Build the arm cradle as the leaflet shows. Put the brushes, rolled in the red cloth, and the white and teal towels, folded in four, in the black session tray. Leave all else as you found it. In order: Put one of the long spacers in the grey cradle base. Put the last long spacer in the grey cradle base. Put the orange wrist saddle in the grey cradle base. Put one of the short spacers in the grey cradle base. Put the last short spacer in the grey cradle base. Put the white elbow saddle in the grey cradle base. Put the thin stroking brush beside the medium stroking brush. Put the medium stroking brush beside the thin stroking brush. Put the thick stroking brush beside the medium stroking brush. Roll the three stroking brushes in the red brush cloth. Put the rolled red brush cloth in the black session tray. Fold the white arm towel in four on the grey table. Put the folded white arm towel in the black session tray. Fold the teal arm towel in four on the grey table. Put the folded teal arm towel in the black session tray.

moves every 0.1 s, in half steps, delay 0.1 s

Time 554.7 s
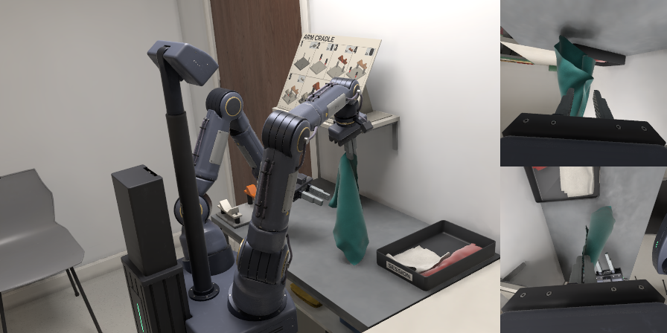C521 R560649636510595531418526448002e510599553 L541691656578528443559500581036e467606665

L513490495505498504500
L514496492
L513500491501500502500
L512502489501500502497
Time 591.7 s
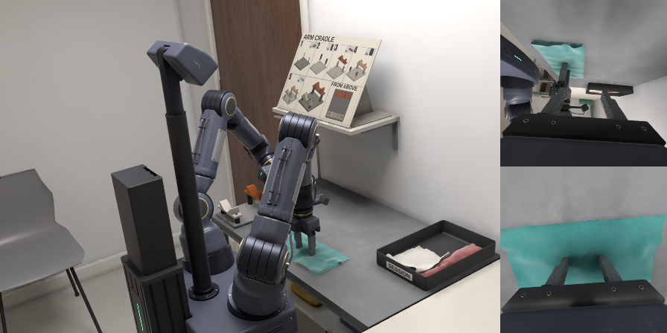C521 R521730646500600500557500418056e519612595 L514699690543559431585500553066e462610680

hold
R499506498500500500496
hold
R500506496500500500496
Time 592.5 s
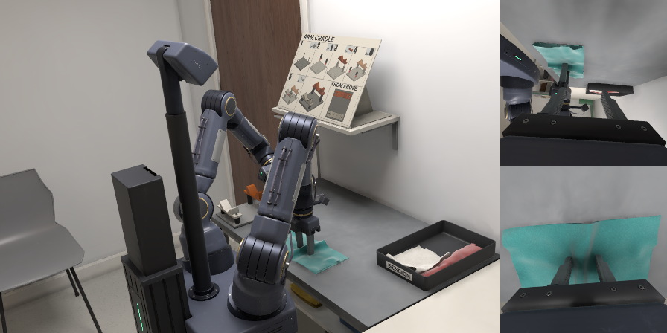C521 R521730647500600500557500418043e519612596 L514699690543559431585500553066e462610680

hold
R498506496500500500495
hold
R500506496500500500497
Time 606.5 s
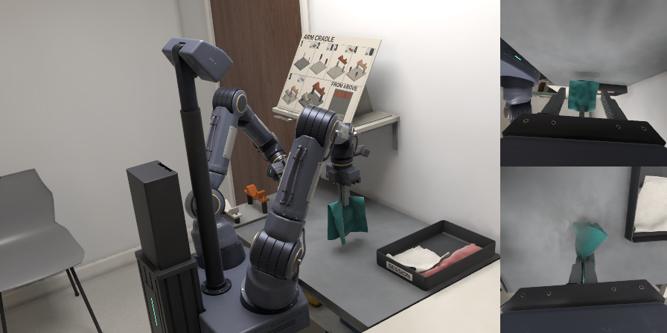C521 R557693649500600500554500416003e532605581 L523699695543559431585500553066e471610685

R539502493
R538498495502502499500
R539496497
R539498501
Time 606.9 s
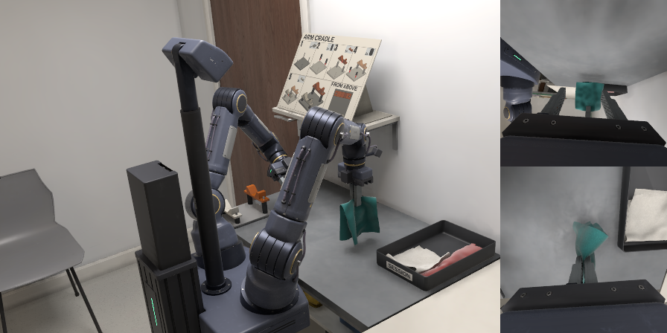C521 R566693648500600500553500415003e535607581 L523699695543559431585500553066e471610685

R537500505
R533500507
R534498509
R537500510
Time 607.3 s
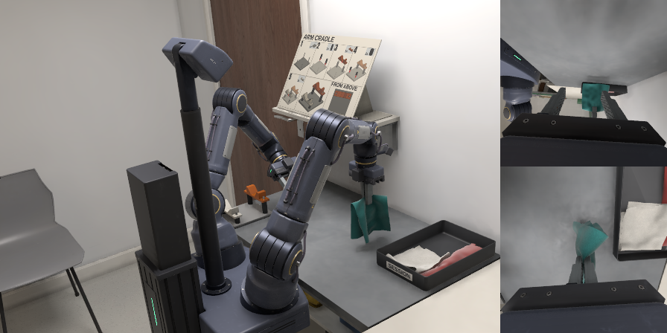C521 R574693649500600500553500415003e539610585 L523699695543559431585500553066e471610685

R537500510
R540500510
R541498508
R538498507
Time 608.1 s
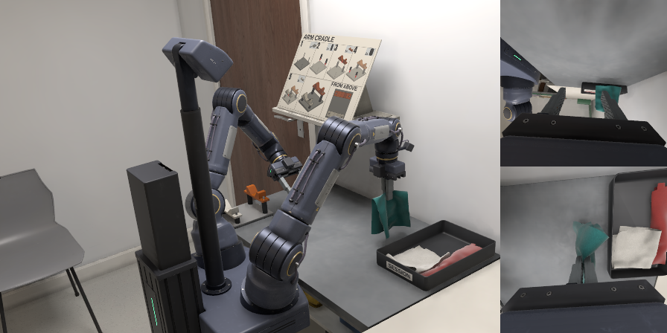C521 R591694654500600500553500415003e547619592 L523699695543559431585500553066e471610685

R538498507
R539500504
R540502503
R541504501
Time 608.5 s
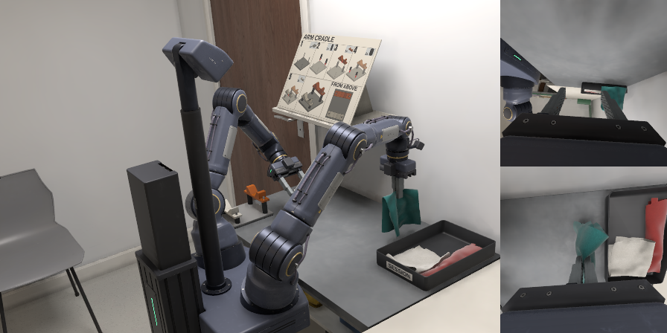C521 R600694656500600500553500415003e551625596 L523699695543559431585500553066e471610685

R538502500
R538500498503500501500
R536500494
R532502487503500501500
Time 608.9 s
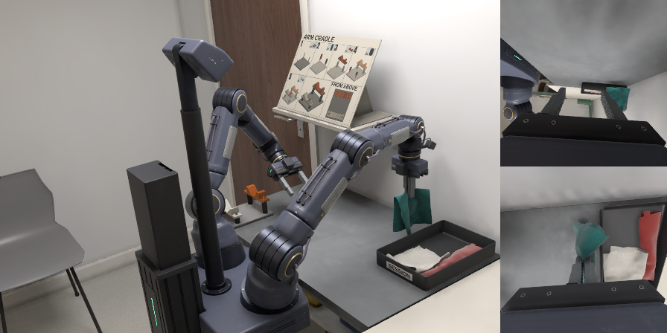C521 R609695656500600501553501415003e556632599 L523699695543559431585500553066e471610685

R529502482504500503500
R525500475505500502500
R520502469505500502500
R519502465506500503500
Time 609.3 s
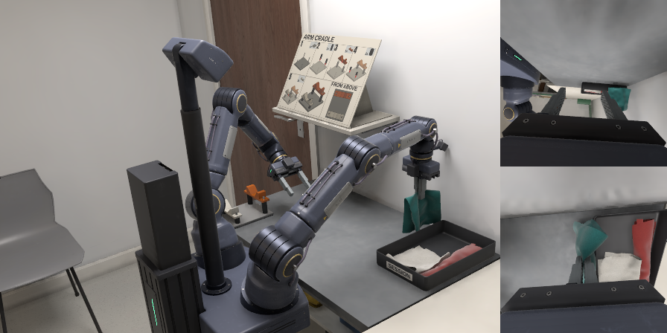C521 R615695652498600504553504415003e559633596 L523699695543559431585500553066e471610685

R520504466507500505500
R519506467507500505500
R516508471506500503500
R514508475506500503500
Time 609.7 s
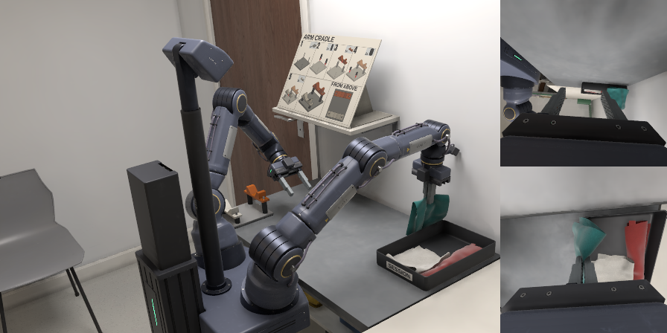C521 R620697645495599509553510416003e562634590 L523699695543559431585500553066e471610685

R509506479506500503500
R506504486504500503500
R504502491504500503500
hold
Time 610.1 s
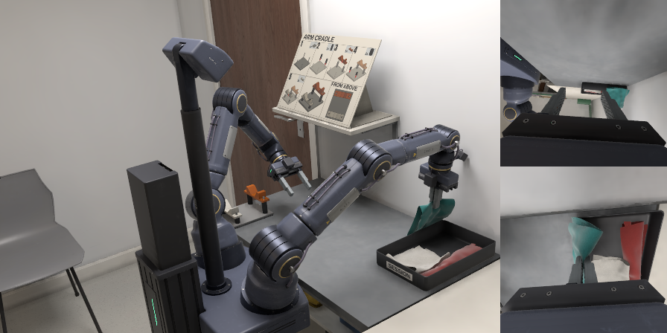C521 R622698641492599513553515416003e564635587 L523699695543559431585500553066e471610685

hold
hold
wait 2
R497496499
hold
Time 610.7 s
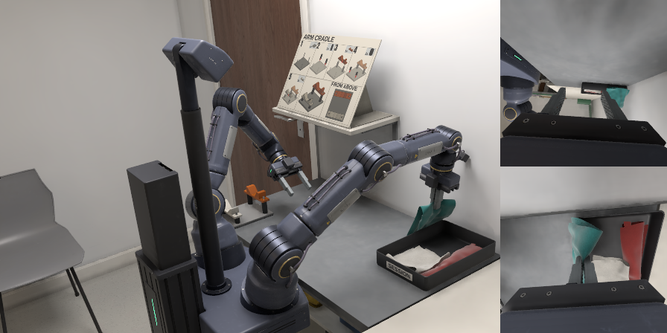C521 R622698641492599513553516416003e564635587 L523699695543559431585500553066e471610685

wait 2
R498498496
R499500494
R500502491503500501500
R502504487504500503500
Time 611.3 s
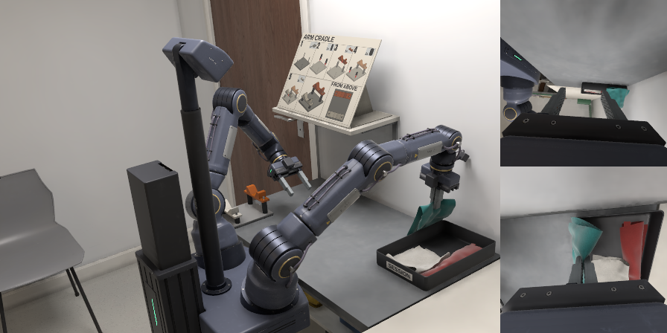C521 R622698640492599514553516417003e564634586 L523699695543559431585500553066e471610685

R505508484505500504500
R504510482506500503500
R506512481507500505500
R506510481509500504500
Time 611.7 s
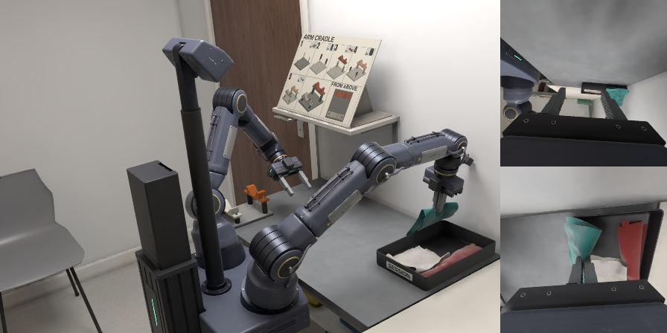C521 R624700637489598517552520417003e565635584 L523699695543559431585500553066e471610685

R506514481509500504500
R506514481507500505500
R508516482507500505500
R508516485507500505500
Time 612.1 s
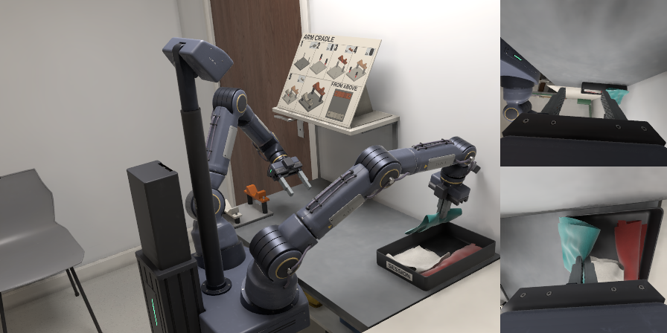C521 R626704633485596523551528419003e568637579 L523699695543559431585500553066e471610685

R507518483507500505500
R506516481509500504500
R507514483509500504500
R507512483507502505500
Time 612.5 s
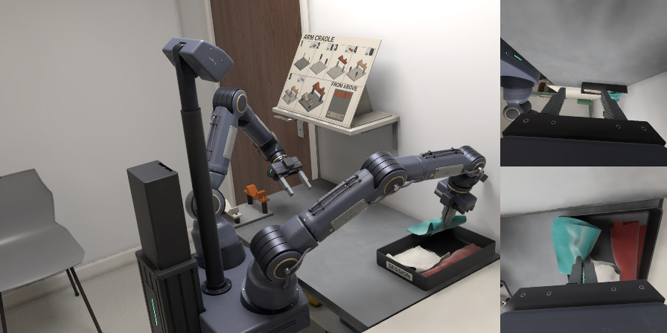C521 R628708629482594529550534421003e571640575 L523699695543559431585500553066e471610685

R506514486507500505500
R508516485506500503500
R509518484506500503500
R509516484509500504500
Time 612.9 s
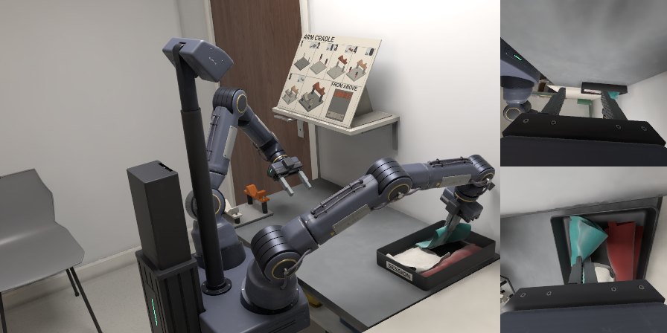C521 R630712626479592534549540422003e573644572 L523699695543559431585500553066e471610685

R508516485509500504500
R507516483506500503500
R505516484506500503500
R504518486506500503500
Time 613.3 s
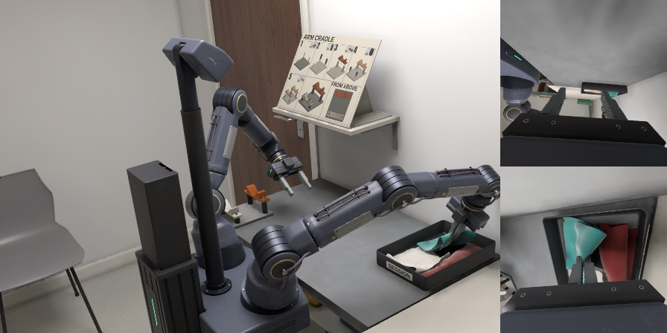C521 R632716623476589539547546425003e575648569 L523699695543559431585500553066e471610685

R504518491506500503500
R504518491506500503500
R502518492505500504500
R501518493505500504500
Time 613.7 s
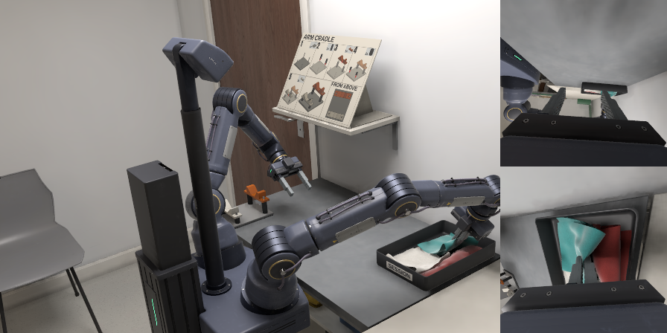C521 R633720621473586543546551427003e577653568 L523699695543559431585500553066e471610685

R499516494504500503500
R500514496503500501500
R499510498503500501500
R497504499
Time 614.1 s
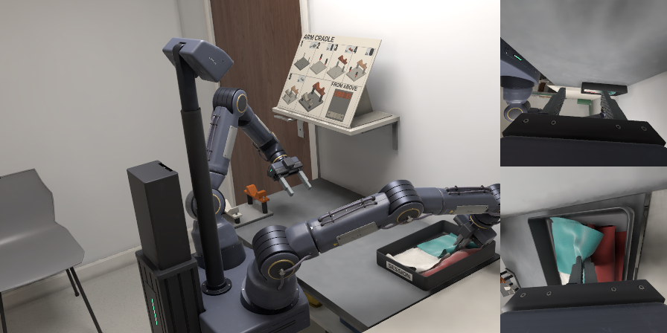C521 R633724620471584545545554428003e578656567 L523699695543559431585500553066e471610685

hold
hold
hold
hold
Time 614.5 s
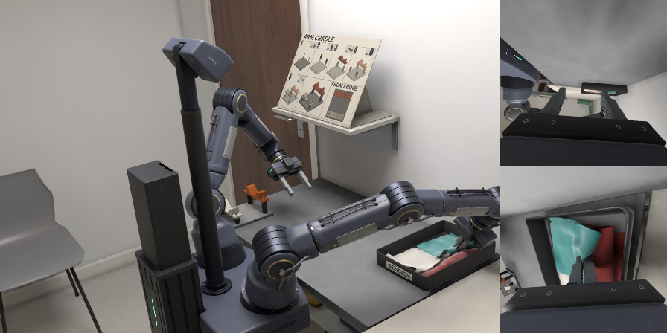C521 R633724620471584546545554429003e578656567 L523699695543559431585500553066e471610685

hold
hold
hold
hold
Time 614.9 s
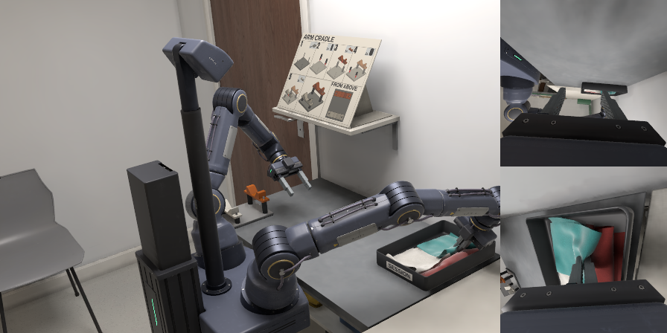C521 R633724620471584546545554429003e578656567 L523699695543559431585500553066e471610685

hold
hold
hold
hold
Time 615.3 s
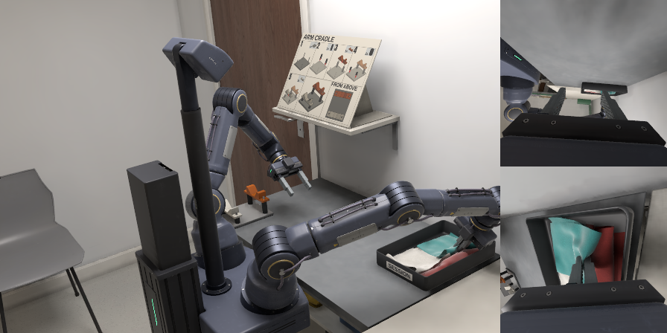C521 R633724620471584546545554429003e578656567 L523699695543559431585500553066e471610685

hold
hold
hold
hold
hold
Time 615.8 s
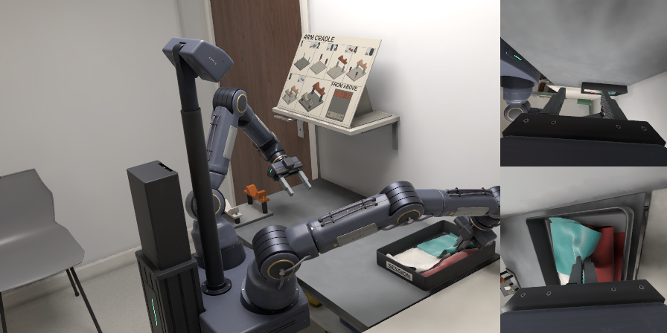C521 R633724620471584546545554429003e578656567 L523699695543559431585500553066e471610685

hold
hold
hold
hold
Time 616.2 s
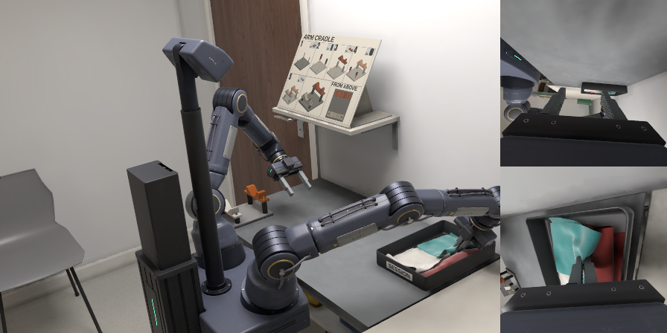C521 R633724620471584546545554429003e578656567 L523699695543559431585500553066e471610685

hold
hold
hold
hold
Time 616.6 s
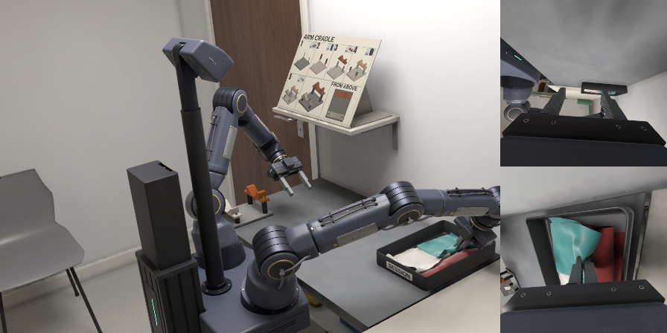C521 R633724620471584546545554429003e578656567 L523699695543559431585500553066e471610685

hold
hold
hold
hold
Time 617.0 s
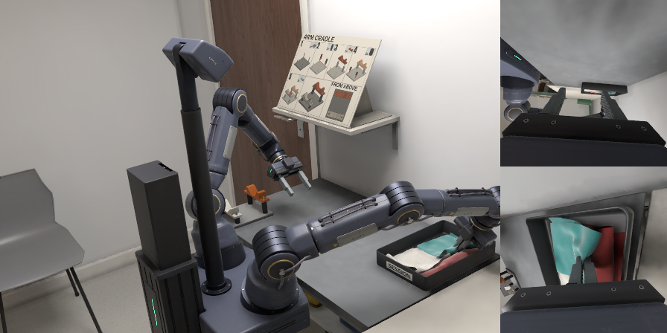C521 R633724620471584546545554429003e578656567 L523699695543559431585500553066e471610685

hold
hold
R499500498500500500515
R499498498500500500506
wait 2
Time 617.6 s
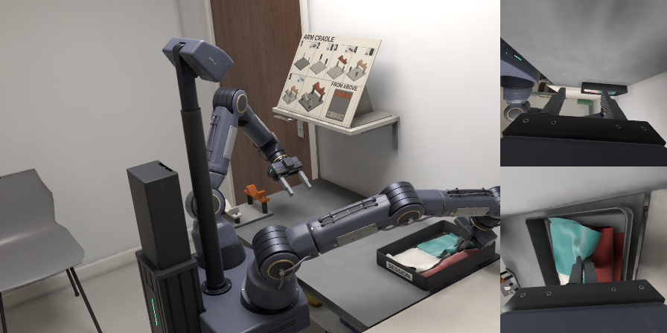C521 R634724619471584546545554429003e578657567 L523699695543559431585500553066e471610685

hold
hold
hold
hold
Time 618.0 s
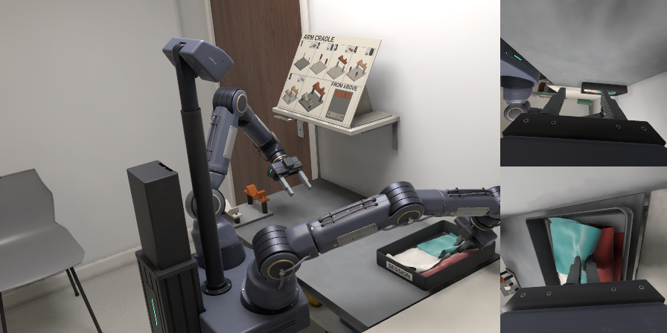C521 R634724619471584546545554429009e578657567 L523699695543559431585500553066e471610685

R498498501500500500507
hold
R497496499
hold
hold
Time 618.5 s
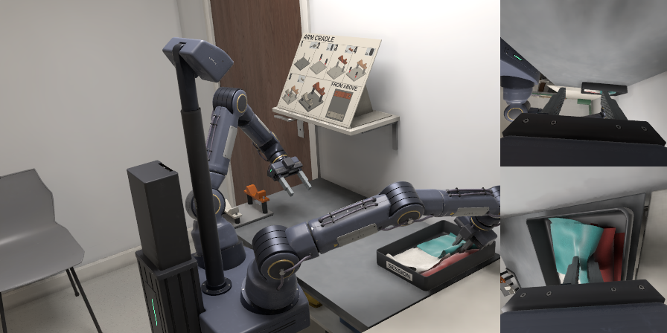C521 R634724620471584546545554429016e578657567 L523699695543559431585500553066e471610685

hold
hold
R499496498 L497498499
R500492496 L496498500
R502486492 L494496501
